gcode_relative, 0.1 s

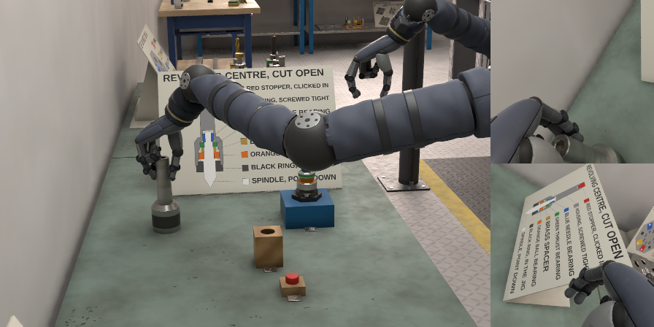R 481 -219 218, 0 0 -100, 99 11 0, 47, tips 15 16 124, 24 78 126, 6 78 125, -10 40 66, -21 39 59. L 751 234 123, 0 -1 -100, -100 -4 0, 21, tips 16 -27 124, 24 -63 126, 6 -63 125, -10 -40 61, -21 -40 55. Base. Camera -118 1423 609, 47 -83 -31, -87 -49 -3

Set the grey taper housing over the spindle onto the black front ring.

T1 G91 G1 X0.0 Y0.0 Z0.0 A0.0 B0.0 C0.0 S46.6
T2 G91 G1 X0.2 Y-0.1 Z0.7 A0.0 B0.0 C0.0 S5.7
T2 M100 (little) -0.3 -0.1 -1.5
